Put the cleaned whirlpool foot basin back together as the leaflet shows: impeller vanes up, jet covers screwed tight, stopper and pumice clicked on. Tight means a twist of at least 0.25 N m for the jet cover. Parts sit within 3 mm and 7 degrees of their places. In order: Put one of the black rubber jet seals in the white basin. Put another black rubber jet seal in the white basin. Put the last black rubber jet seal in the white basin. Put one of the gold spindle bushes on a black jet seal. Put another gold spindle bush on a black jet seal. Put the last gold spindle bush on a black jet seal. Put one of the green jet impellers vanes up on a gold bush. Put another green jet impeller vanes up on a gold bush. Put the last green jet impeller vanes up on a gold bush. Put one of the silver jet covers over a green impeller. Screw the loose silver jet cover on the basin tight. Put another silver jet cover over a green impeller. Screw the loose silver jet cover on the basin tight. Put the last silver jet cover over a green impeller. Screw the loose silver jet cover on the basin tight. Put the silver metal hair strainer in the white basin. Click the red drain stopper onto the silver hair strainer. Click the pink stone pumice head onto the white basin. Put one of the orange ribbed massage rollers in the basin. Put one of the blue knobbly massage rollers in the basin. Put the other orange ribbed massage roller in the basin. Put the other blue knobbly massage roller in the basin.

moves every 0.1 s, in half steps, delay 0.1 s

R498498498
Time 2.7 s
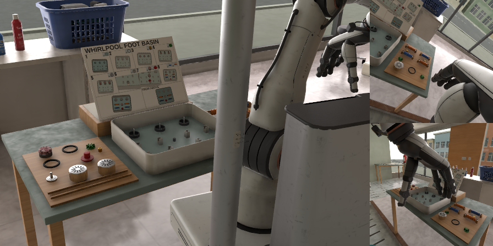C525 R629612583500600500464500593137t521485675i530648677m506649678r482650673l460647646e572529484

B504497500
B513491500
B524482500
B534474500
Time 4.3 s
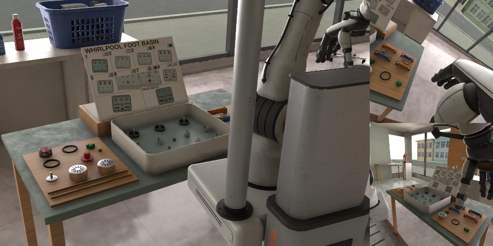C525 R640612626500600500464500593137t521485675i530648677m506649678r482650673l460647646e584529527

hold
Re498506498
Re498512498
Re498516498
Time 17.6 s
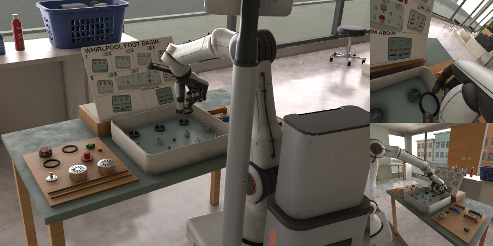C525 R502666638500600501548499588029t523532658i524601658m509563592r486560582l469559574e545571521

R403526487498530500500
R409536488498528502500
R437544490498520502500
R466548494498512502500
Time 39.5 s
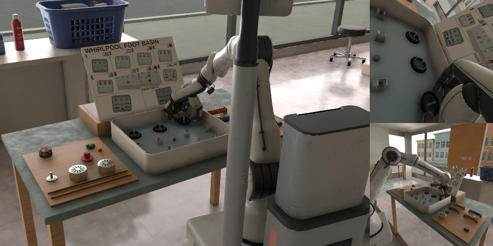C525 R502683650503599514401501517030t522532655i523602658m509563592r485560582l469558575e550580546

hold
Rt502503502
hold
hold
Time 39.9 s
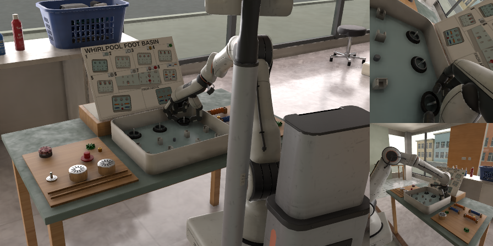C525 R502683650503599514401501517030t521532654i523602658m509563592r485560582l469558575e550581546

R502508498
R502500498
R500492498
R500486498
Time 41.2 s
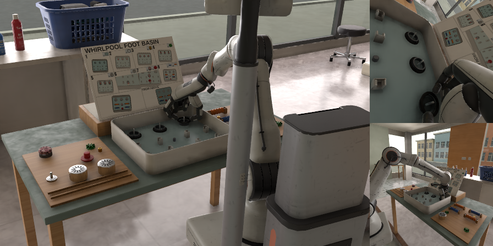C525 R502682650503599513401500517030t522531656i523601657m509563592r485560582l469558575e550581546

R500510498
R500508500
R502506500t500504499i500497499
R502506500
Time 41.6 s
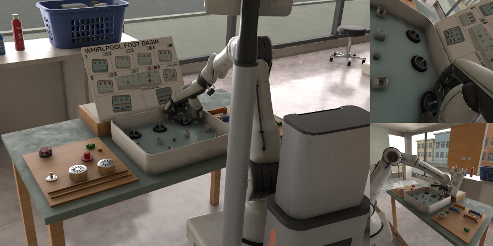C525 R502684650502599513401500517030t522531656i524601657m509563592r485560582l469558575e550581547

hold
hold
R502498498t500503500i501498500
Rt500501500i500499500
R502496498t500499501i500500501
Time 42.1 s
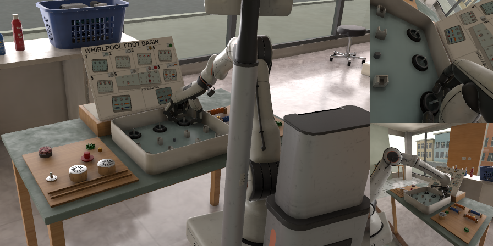C525 R503685650503599513401500517029t522532656i523601657m509563592r485560582l469558575e550581547

R500492498t499498502i499501502
R498474496t498498504i499502504
R491452493498498502500t499498504i499503505m500499506r500499502l500499502
R473434480498496502500t500498503m500500508r500500505l500500504
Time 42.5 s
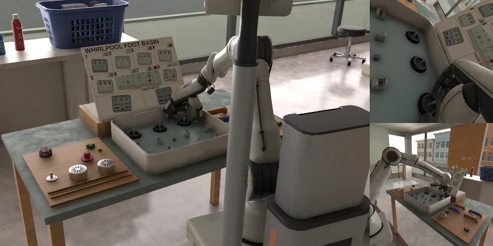C525 R502681650502599513401500516033t521529659i522603661m509563592r486560582l469558575e550581546

R451428463498494502500m500499510r500499506l500499505
R434438450496494502500m500499507l500500504
R424452443496494502500m500499505r500500503
R417468438496492502500r500500503l500500502
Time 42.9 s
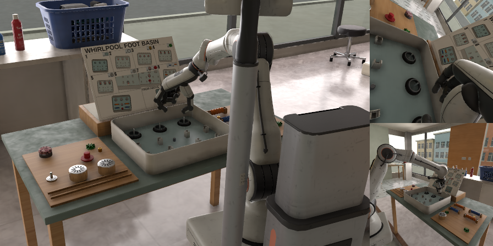C525 R488666640500599511401498512034t522528662i522605663m509561604r486559589l469558580e548576537

R417476438496492502500i500501500r500500503l501500502
R415482436494492504500r500500503
R413484436494492504500t501503496i501498495r500498503l501498503
R413488436496492504500t502509493i502492493
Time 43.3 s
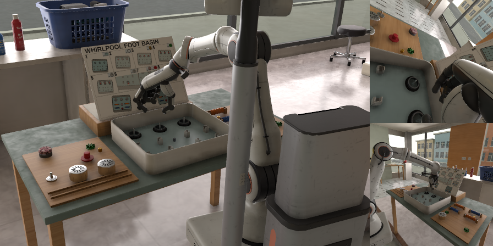C525 R469662626498600508400498506033t522529660i522604662m509561605r486558593l469557583e544575532

R413494434496490504500t502512494i502488495
R415498436494490504500i501489498
R413498436494492504500i501495499
R411498436494492504500t501502500i501497500
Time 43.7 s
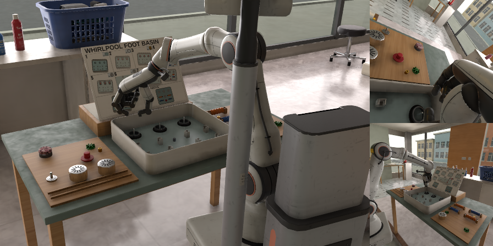C525 R449662611496600504400496499015t524540654i524592656m509561605r486557594l469555585e539575529

R415498436496492504500t500498500i500499500
R419508437496494506500t500500499i500498499m500500499r500500498l501500499
R426526443496494506500t500501500i500499500m500501501r500501500l501500500
R441558456496494504500t500501500i500499500m500501500r500501500
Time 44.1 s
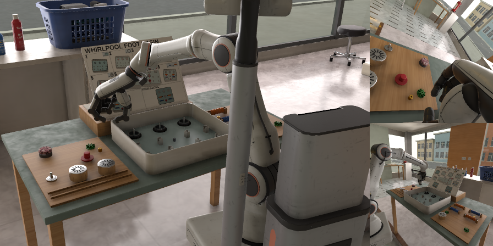C525 R433663599494600502400494495015t524540654i525591656m509561604r486557593l470555584e535576529

R460582471496494504500t500503499i500497499m500500498r500500498l500501498
R481582485496494504500t500501500i500499500m500500501r500499500l500500501
R494564496t500503500i500498500m500500499r500500499l500500499
R502540500t500500501i499502501m500500502r500500502l500500501
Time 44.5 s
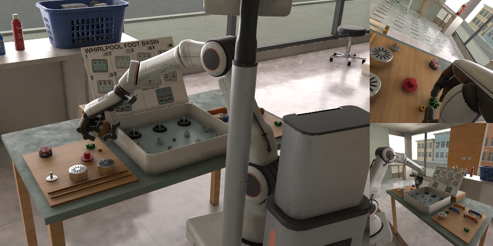C525 R424679593494600499401493490012t524542654i525589656m509562604r486557593l470556584e528579532

R504522500i500501500
Rr500500501
hold
hold
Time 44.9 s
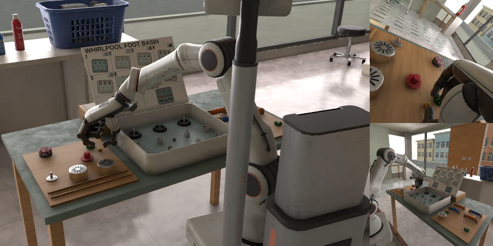C525 R424684593493600499401492490012t524542655i525590656m509561606r486557594l469556584e527580534

hold
hold
R504498500
hold
R504498500
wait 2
R504508500
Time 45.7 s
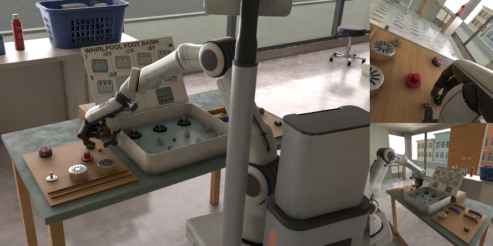C525 R424684594493600499401492490012t524542655i525590656m509561606r486557594l469556584e527580534

R504516500
R504516500
R504510500
R502506500
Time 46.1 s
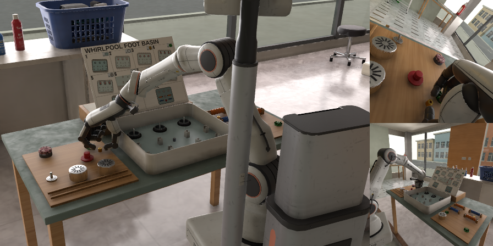C525 R425687594493600499401493490012t524542655i525590656m509561606r486557594l469556584e526581535

Rt500503500i500498500
R502498500t500506500i500495500
R502498500
Ri500495500
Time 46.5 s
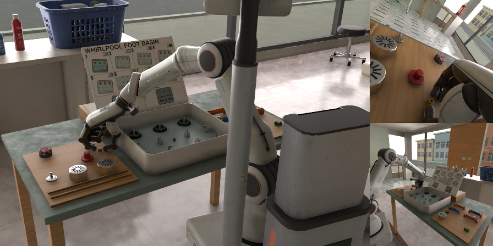C525 R425688594493600499401493490006t524547655i525587656m509561606r486557594l469556584e526581535

Rt500502500i500495500
Rt500502500i500495500
Rt500503500i500495500
R502492498t500504500i501495500
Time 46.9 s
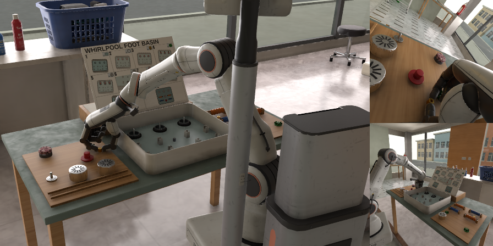C525 R425688594493600499401492490001t524549655i526582657m509561606r486557594l469556584e526581535

R502484498t500500499i500499499
R504476500t501502498i501497498m500500497r500500498l501500498
R504472500t501505497i501495497m500499495r500500496l501501496
R504470500i501495497r500500496
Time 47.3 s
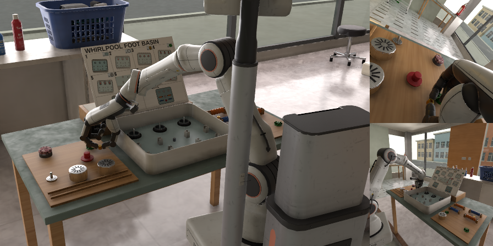C525 R425685594492600499401492490000t524550654i526581657m509562604r486557592l470556583e526581534

R502468498t501506498i501494498m500500495r500500496l501501496
R502478500m500500495r500500496l501501497
Rm500500496r500501496l500501497
Rm500500496r500501496l500501497
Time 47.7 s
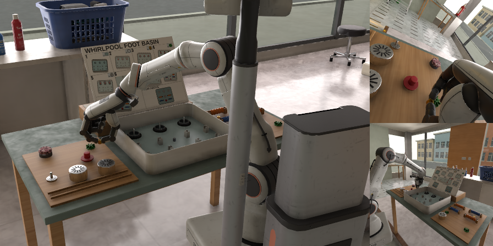C525 R425680594493600499401492490000t524550654i526580657m509561597r486557586l470558578e528580533

Rm500500496r500501496l500501497
R502494498i501495497m500500496r500501496l500501497
R504486500500510500500m500501497r499501497l500501497
R504474500500522500500
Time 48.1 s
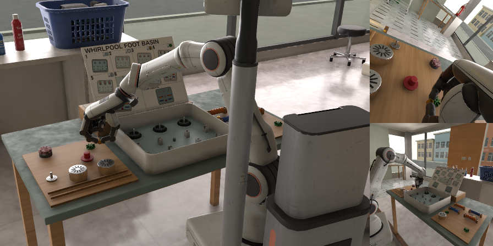C525 R425679594493600499400493494000t524550654i526580657m509561592r486558582l469559574e528579532

R508466501500528502500m500502498r499502498
R512464505500532502500
R515468509502534500500
R517472511502536498500
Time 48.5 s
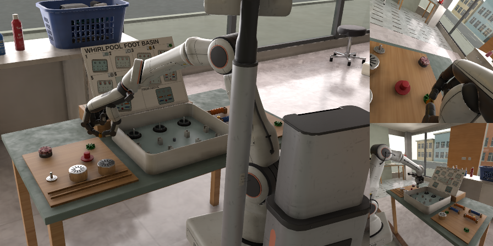C525 R426673595492600500401492514000t524550654i527580657m509563590r485560580l469560573e532576527

R521476513502536498500
R521478515502536500500
R521482517502536500500
R521484517502536498500
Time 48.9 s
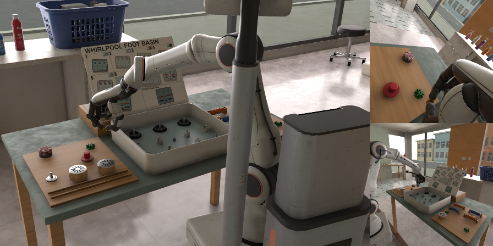C525 R431668599492600502411492544000t524550654i527580657m509563590r485560580l469560573e538573520

R521488515500534498500
R521490515502534500500
R523492516502536498500
R523492516502534498500
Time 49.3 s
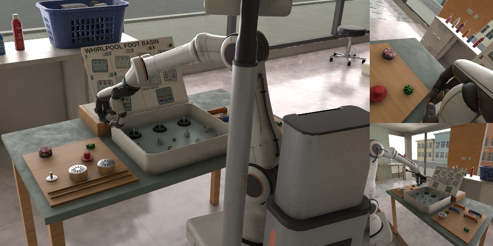C525 R435666602493600504424492564000t524550654i527580657m509563590r485560580l469560573e540572517

R523492516502534498500
R523494516502536498500
R523496516502536498500
R523496514502536498500
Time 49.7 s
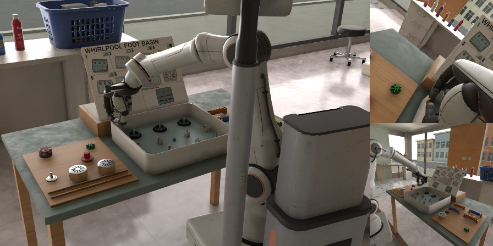C525 R440665606494600505447492584000t524550654i527580657m509563590r485560580l469560573e541571515

R523498516502536496500
R523498518502536496500
R523500518502536498500
R523498518502536498500
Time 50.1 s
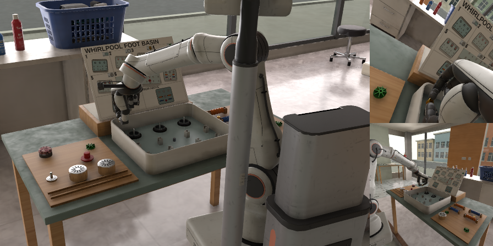C525 R444665610496600507469492595000t524550654i527580657m509563590r485560580l469560573e539571516

R523500518500534498500
R523502518500536498500
R525506518500536496500
R525508518502536496500
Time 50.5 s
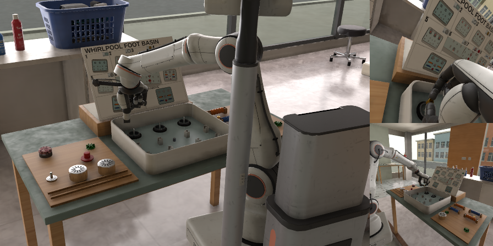C525 R449665614498600507495493600000t524550654i527580657m509563590r485560580l469560573e536572517

R523512516502536498500
R521516517500534498500
R519524515500534498500
R517530513500534498500
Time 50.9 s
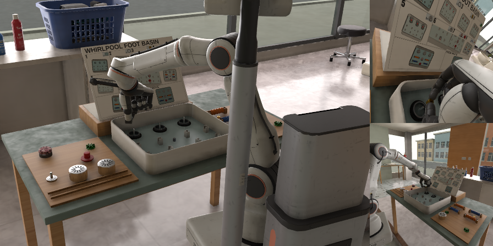C525 R453668618500600508522493597000t524550654i527580657m509563590r485560580l469560573e531575521

R510530505500528498500
R506528502500520498500
R504522500500510498500
R504516500
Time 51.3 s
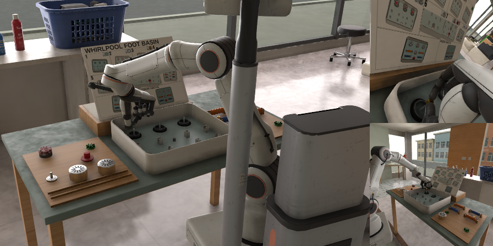C525 R455675619502600507540493591000t524550654i527580657m509563590r485560580l469560573e524578525

R504508500
R502504500
hold
hold
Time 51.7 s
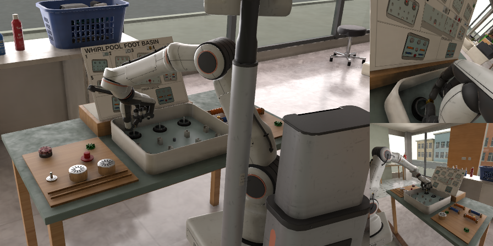C525 R455677619503600507540492591000t524550654i527580657m509563590r485560580l469560573e523579526

hold
R504502498
R504508498
R502514500
R502516500
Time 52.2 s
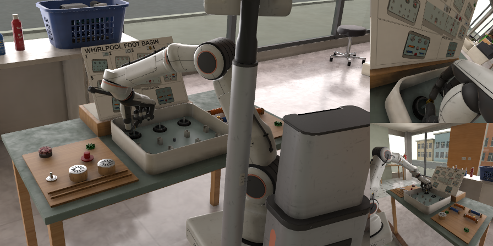C525 R455679619503600507540492591000t524550654i527580657m509563590r485560580l469560573e522580527

R502516500
R502514500t502506498m500501499r500501499
R502510500
hold
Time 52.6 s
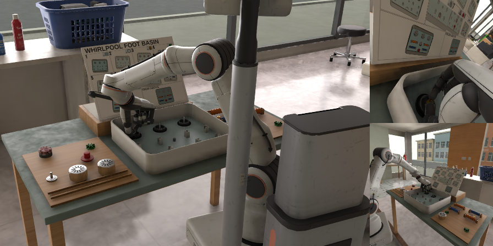C525 R455682619503600507540492591000t525550654i527580656m509564589r486560580l469560573e521580527

R502500500
hold
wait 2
R504496500t501503499i500498499
Rt499500500i500499500
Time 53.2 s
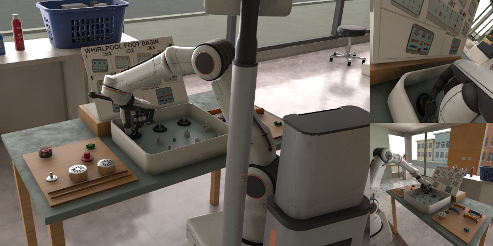C525 R455683619503600507540492591000t525550655i527580656m509564589r486561580l469560573e521580527

R502496500t500499500i500501500
R502492500t500498500i500502500
R506472502500502500500t501498500
R515450507500506500500t500497500i500503500
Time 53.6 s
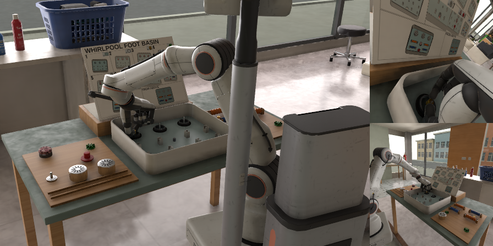C525 R455680620503600507541492591004t525548655i526582657m509564589r486561580l469560573e522580527

R537436519500510500500t500497500i499506500m500498506r500500504l501497503
R562436532500512500500t500499500m500497510r500498505l500498504
R581446542500514500500m500497511r500497510l501497508
R590458548500516500500m500500509
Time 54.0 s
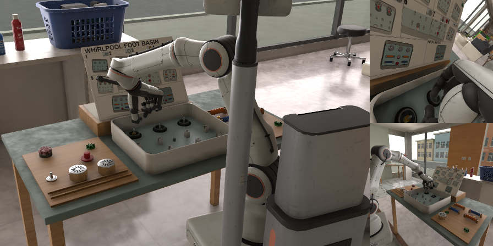C525 R467667626503600507549492587008t525546655i525588657m509561599r486558586l469557578e529577526

R592472550500516500500m500501506r500500505l500500504
R596480549500518498500r500500503l500500503
R598486551500520498500r500500503
R594490552502518498500t499497500i499502500m499500501l501500502
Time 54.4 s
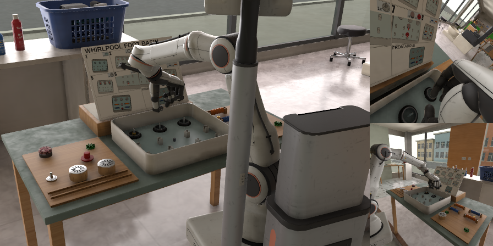C525 R485663636504600506558493581008t525546655i525588657m509562604r486558592l469556583e533576528

R596494551502520498500i499503500
R598498549502520498500m500500501l501500501
R596498549502518498500t500499500r500499501
R596498551502518500500
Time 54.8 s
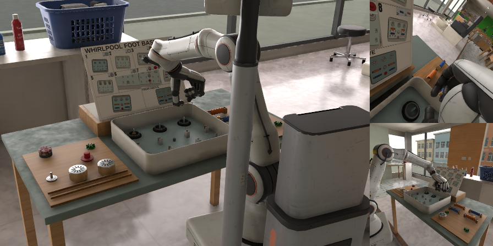C525 R509662649505600505571493570012t524543655i524591657m509562605r486557594l470556584e538577533

R598498551500520500500
R598502551500518498500
R594512550502516498500
R590528548502518498500
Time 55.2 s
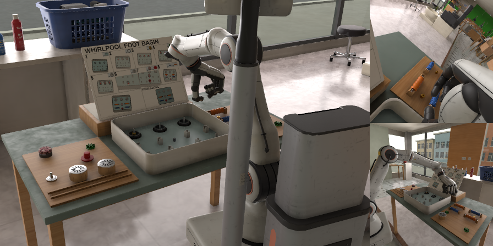C525 R530663661505600504580494560013t524543655i524591657m509562605r486557594l470556584e541579541

R569556537502516498500
R544582525504514498500
R521582513504510498500
R508566503502508498500
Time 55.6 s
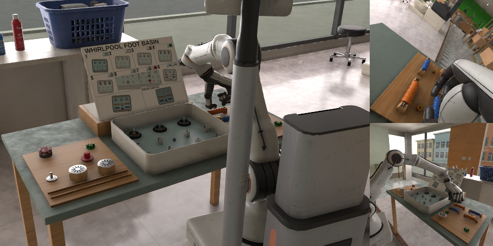C525 R541676667506600503585493552013t524543655i524591657m509562605r486557594l470556584e542583549

R500540498
R498520496
R500506498
hold
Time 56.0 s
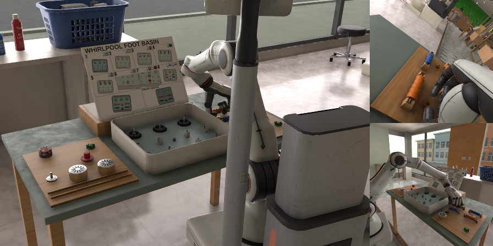C525 R541684667506600504587493550013t524543655i524591657m509562605r486557594l470556584e541586552

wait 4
R500498498
hold
R500498498
hold
hold
R500506500
R500516500
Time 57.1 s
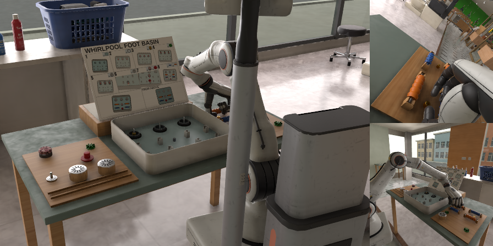C525 R541684667506600504586492550013t524543655i524591657m509562605r486557594l470556584e541586552

R500518498
R500512498
R502504498
R502502498t500504500i500496500
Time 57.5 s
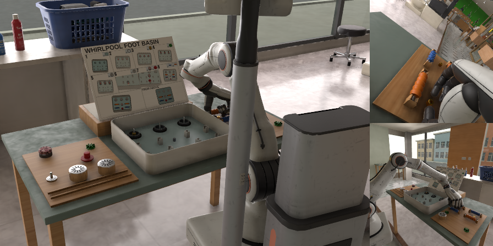C525 R541688668507600504586492550013t524543655i524591657m509562605r486557594l470556584e540587554

Rt500506500i501494500
R500502500
Ri501494500
R502498498t500502500i500494500
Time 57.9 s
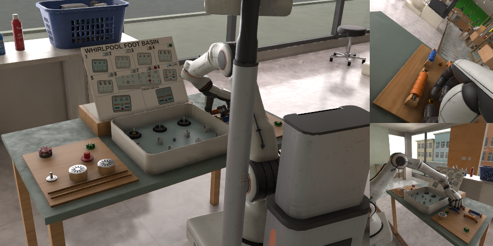C525 R541689668506600504586492550005t524548655i525586657m509562605r486557594l470556584e540587554

Rt500502500i500494500
Rt500498500i500499499
R500494500t501501499i501497498m500500499r500500499l500500499
R500486500t501504498i501496497m500500496r500500496l500500497
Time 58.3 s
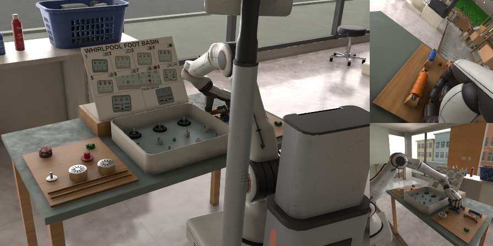C525 R541688668506600504586492550002t524548655i525581658m509562605r486557594l470556584e540587554

R500478498t501506497i501495497m500499495r500500496l501500496
R502472498m500500495r500500496l501501496
R502468498t500506498i500494498m500500495r500500496l501501496
R502466498i501495498m500500496r500500496l501501497
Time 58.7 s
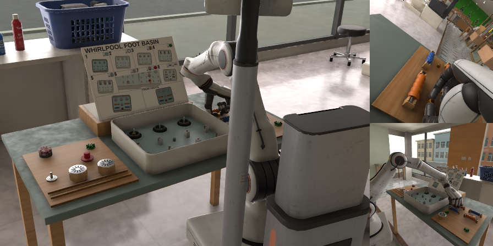C525 R541684668506600504586492550000t525550654i526580656m509561599r486557589l470556580e541586552

R500478498m500500496r500501496l500501497
Rm500500496r500501496l500501497
Rm500500496r500501496l500501497
Rm500500496r500501496l500501497
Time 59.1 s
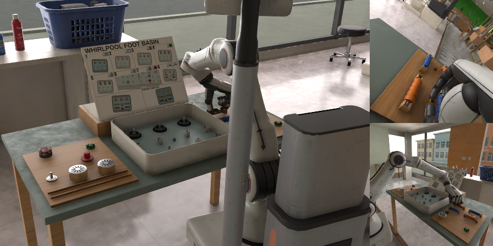C525 R541680668506600504586492550000t524550654i526580656m509562594r486557585l470558576e541586551

R500492498500502500500
R494466496500510500500t501505498m500502498r499502498l500501498
R483440491500520500500
R460434479500530500500
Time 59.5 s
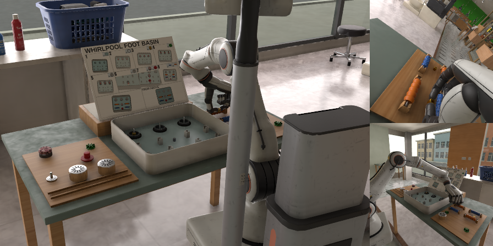C525 R540678667507600504588492547000t524550654i526580656m509562590r486559581l469559573e541586551

R440446470500536500500m500501499r500502499
R427464463498538498500
R423482459498538498500
R423496461498538500500
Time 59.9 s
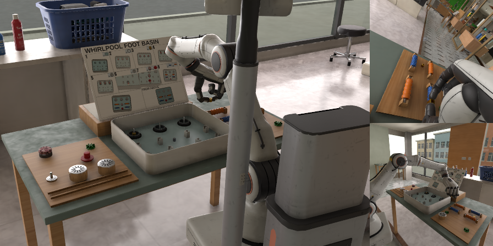C525 R528665662507600503597492523001t524550654i526580656m509564589r486561580l469559572e534589554

R421504459498538500500
R419518460496538500500
R419532460496536502500
R442546470498528502500
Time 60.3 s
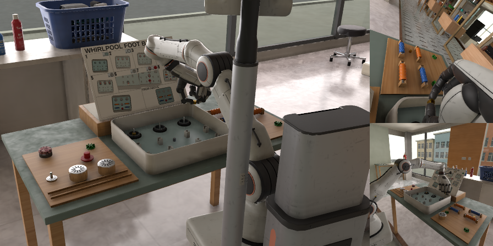C525 R511666653508600501599492494001t524550654i526580656m509564589r486561579l469559572e524599560

R469550482498520500500
R489538493
R500520496498504502500
R502508496
